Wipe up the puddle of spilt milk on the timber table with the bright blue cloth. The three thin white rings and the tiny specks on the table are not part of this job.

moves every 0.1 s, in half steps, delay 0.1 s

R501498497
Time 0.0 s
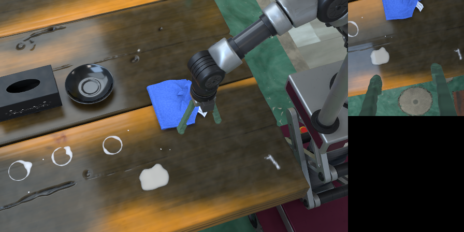C558 R525828446500600500595500532096e598729474

R500502500
R498506505
R496512515
R495516522
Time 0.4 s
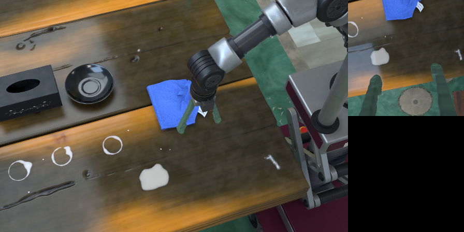C558 R524829447500600500595500532096e598729474

R492522532
R489530540
R488536547
R488538551
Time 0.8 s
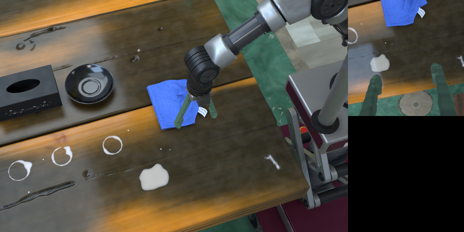C558 R522835455500600500595500532096e596729477

R488540556
R488546560
R485548564
R484550566
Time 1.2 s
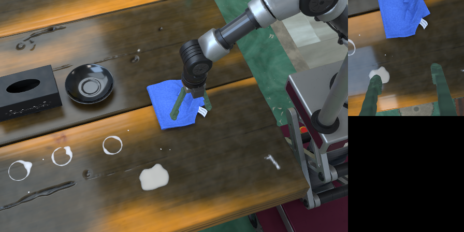C558 R520844468500600500595500532096e592732482

R485552568
R485554570
R483550569
R483550565
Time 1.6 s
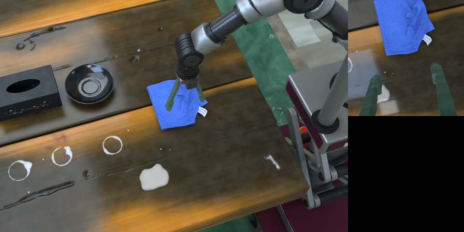C558 R516856484500600500595500532096e586737489

R484548562
R487544559
R490540555
R489534549
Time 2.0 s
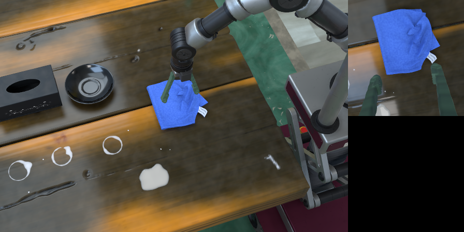C558 R512866498500600500595500532096e580743496

R489528540
R492524532
R493518523
R496512515
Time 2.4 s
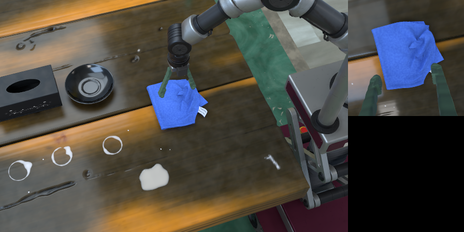C558 R510872507500600499595500532096e577748502

R499506507
hold
hold
hold
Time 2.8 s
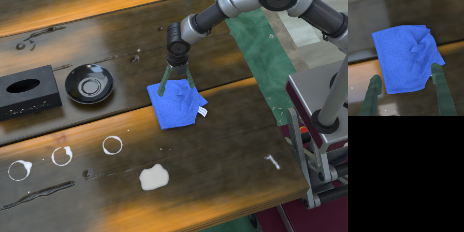C558 R510874509500600500595500532096e576750503

hold
hold
R502498495
hold
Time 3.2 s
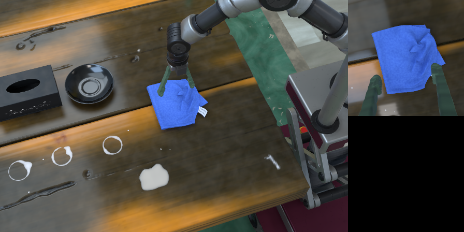C558 R510874509500600500595500532096e576749503

hold
hold
R503500497
R503504497
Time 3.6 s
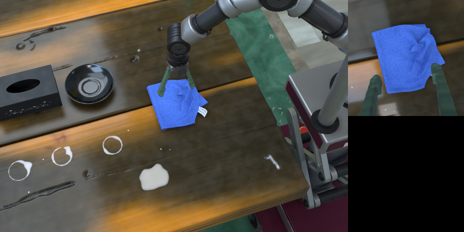C558 R510874508500600500595500532096e576749503

R501508497
R501512497
R501512497
R501510497
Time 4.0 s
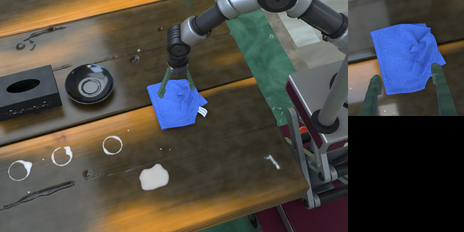C558 R510876508500600500595500532096e575750503

R501510497
R501510497
R501510497
R501510497
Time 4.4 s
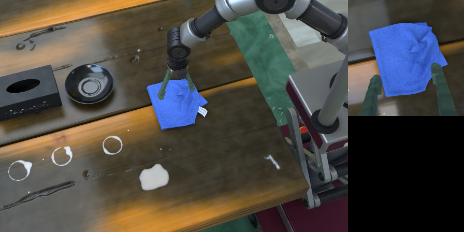C558 R510878508500600500595500532096e574752503

R501510497
R501510497
R501510497
R501510497
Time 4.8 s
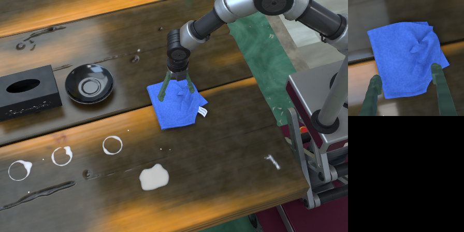C558 R510881508500600500595500532096e573753503

R501510497
R501510497
R501512497
R501512497
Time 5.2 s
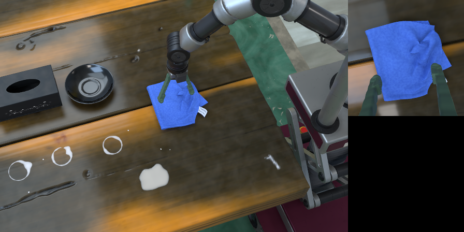C558 R510883508500600500595500532096e572755503

R501510497
R504510498
R502510499
R501510497
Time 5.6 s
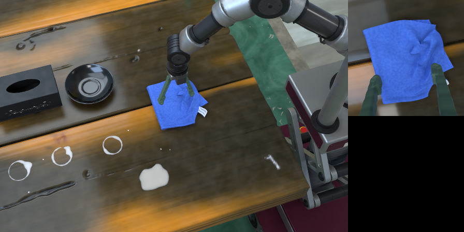C558 R510886508500600500595500532096e571756503

R501510497
R501510497
R501508497
R501510497
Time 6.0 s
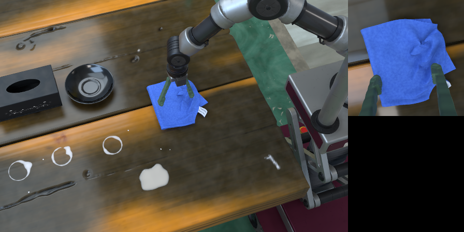C558 R510888508500600500595500532096e571758503

R502512499
R502512499
R499510498
R501510497
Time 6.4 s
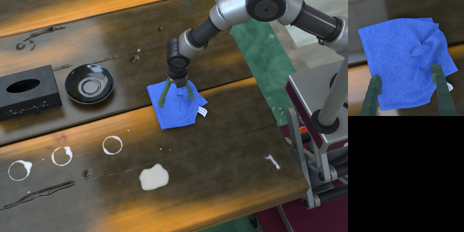C558 R510891508500600500595500532096e570759503

R501510497
R501510497
R500508496
R501506497
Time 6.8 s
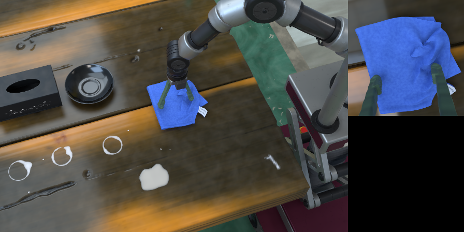C558 R510893508500600500595500532096e569761503

R501506497
R501506497
R501504497
R501504497
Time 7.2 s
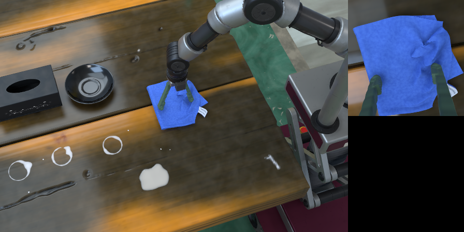C558 R510895508500600500595500532096e568762503

R501504497
R501504497
R501504497
R501504497
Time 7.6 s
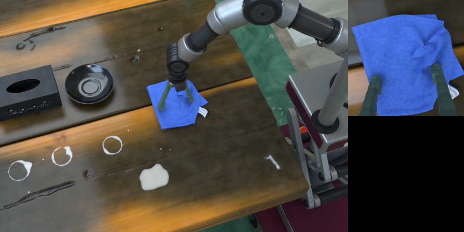C558 R510896508500600500595500532096e568763503

R501506497
R501506497
R501506497
R501506497
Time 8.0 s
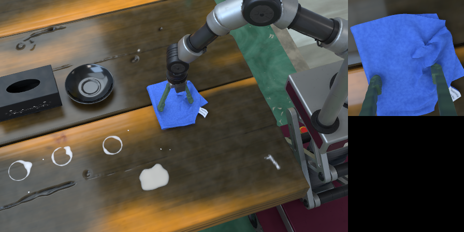C558 R510897508500600500595500532096e567764503

R502498499
R501498497
hold
hold
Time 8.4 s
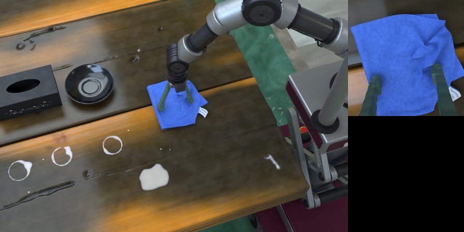C558 R510897508500600500595500532096e567764503

hold
hold
hold
R501502497
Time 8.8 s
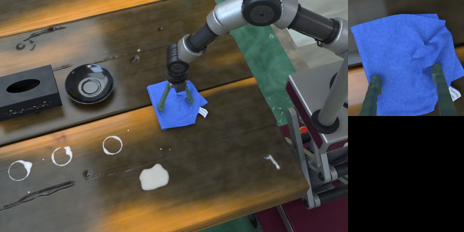C558 R510897508500600500595500532096e567764503

R501504497
R501504497
hold
R501506497
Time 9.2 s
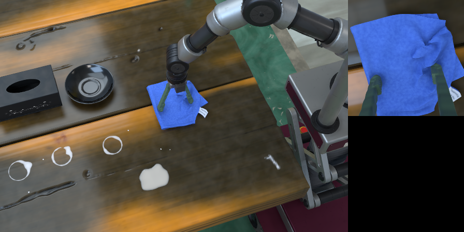C558 R510897508500600500595500532096e567764503

R501506497500500500494
hold
hold
hold
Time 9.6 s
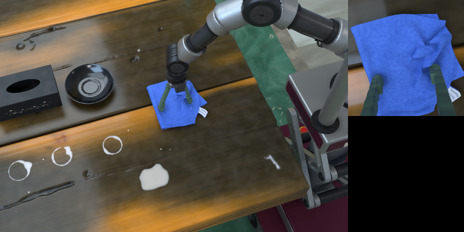C558 R510897508500600500595500532091e567764503

R503506497500500500494
hold
R503508497500500500494
hold
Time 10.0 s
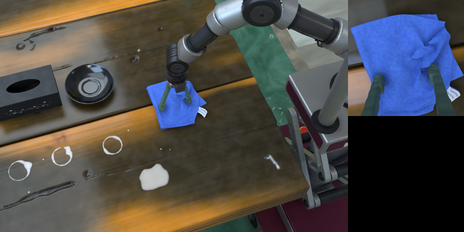C558 R510896508500600500595500532082e567764503

R504508498500500500494
R504506498
R501508497500500500494
R501506497
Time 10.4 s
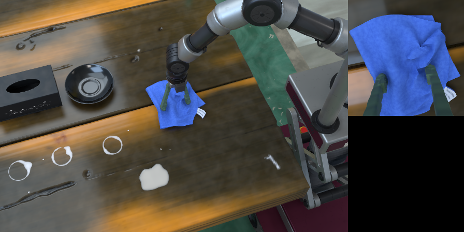C558 R510896508500600500595500532071e567764503

R503508497500500500494
hold
R504506498500500500493
hold
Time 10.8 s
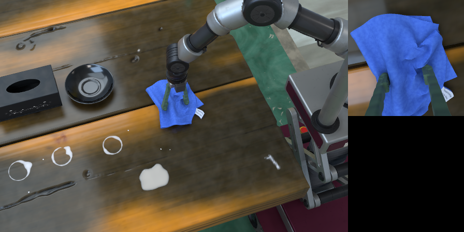C558 R510896508500600500595500532061e567764502

R501508497500500500495
hold
R503506497500500500493
hold
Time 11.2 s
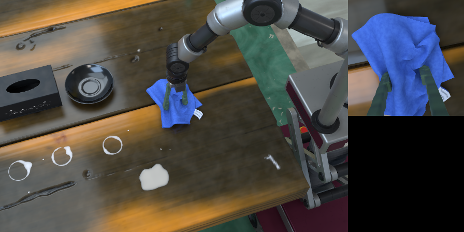C558 R510896508500600500595500532050e567763502

R502506499500500500495
hold
R501508497500500500494
R501506497
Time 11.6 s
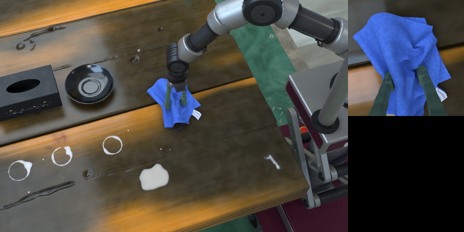C558 R510896508500600500595500532039e567763502

R503506497500500500494
hold
R501506497500500500494
hold
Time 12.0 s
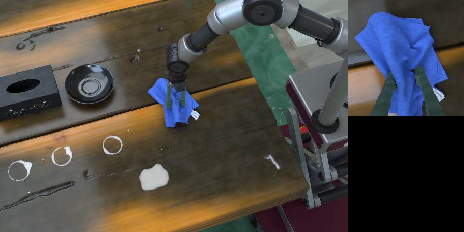C558 R510896508500600500595500532028e568763502

R502506499500500500494
hold
R503506497500500500494
hold
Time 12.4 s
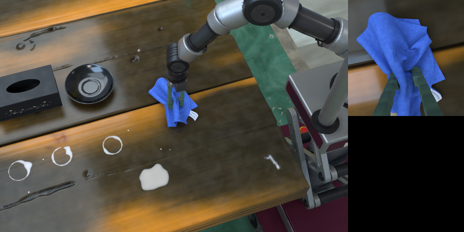C558 R510896508500600500595500532017e568763503

R501506497500500500495
hold
R501506497500500500496
hold
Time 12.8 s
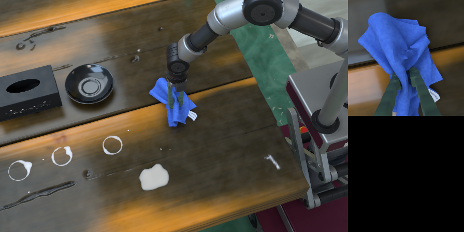C558 R510896508500600500595500532007e568763503

hold
hold
hold
hold
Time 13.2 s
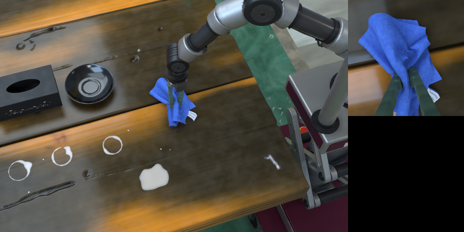C558 R510896508500600500595500532006e568763503

hold
hold
hold
hold
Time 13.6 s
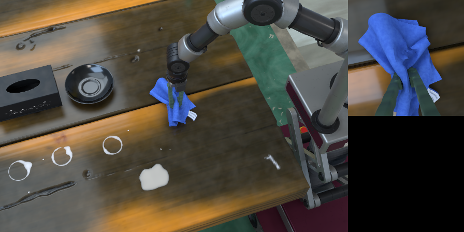C558 R510896508500600500595500532006e568763503

hold
hold
hold
hold
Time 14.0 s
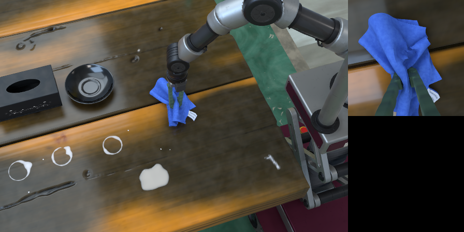C558 R510896508500600500595500532006e568763503

hold
hold
hold
hold
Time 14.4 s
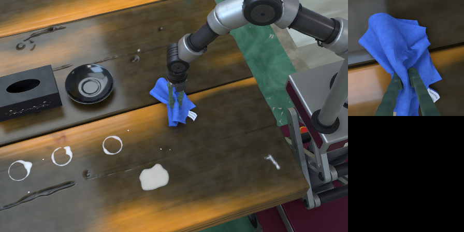C558 R510896508500600500595500532006e568763503

hold
hold
hold
hold
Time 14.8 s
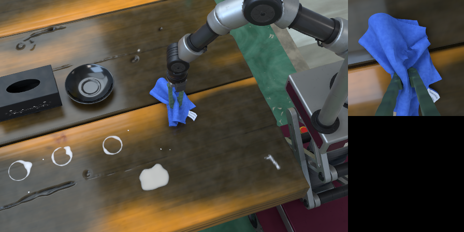C558 R510896508500600500595500532006e568763503

hold
hold
hold
hold
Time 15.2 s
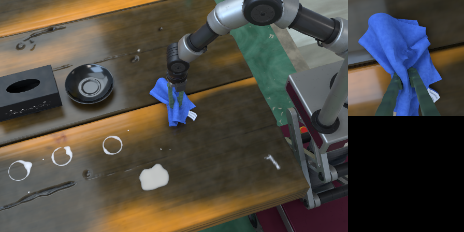C558 R510896508500600500595500532006e568763503

hold
hold
hold
hold
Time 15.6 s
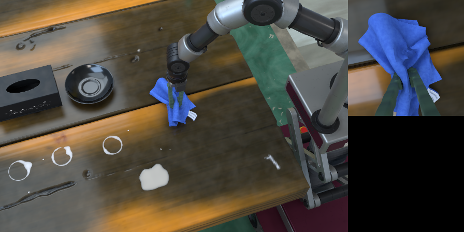C558 R510896508500600500595500532006e568763503

hold
hold
hold
hold
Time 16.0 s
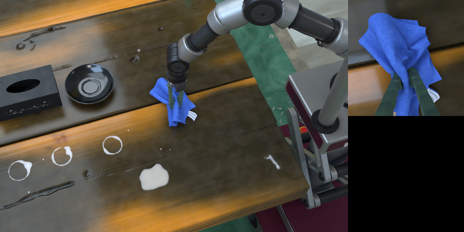C558 R510896508500600500595500532006e568763503

hold
hold
hold
hold
